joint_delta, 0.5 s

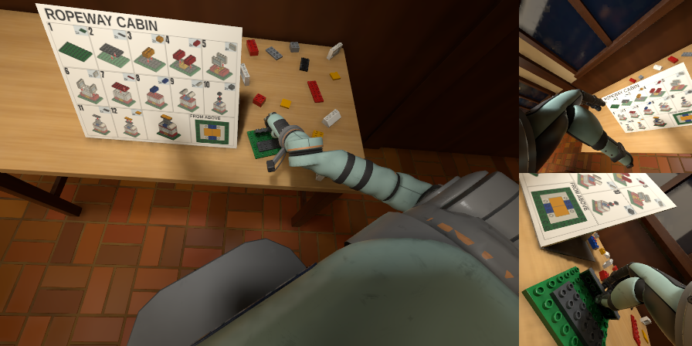R joints 2 47 -22 124 5 -70 73, 452 -311 734, 34 -20 -92, 93 -4 36, 5, tips 13 36 104, 18 55 105, 3 53 105. L joints 149 49 -94 100 130 -94 109, 468 3 1179, 0 0 -100, -100 0 0, 81, tips 13 10 103, 18 -89 104, 3 -90 105. Torso joints 184. Base. Head -30 55. Camera 154 -37 1279, 32 -29 -90, -49 -87 10

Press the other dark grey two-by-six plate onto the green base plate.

R498501498497493508500495t499507497i500497499m500495498 B500500500 E501500
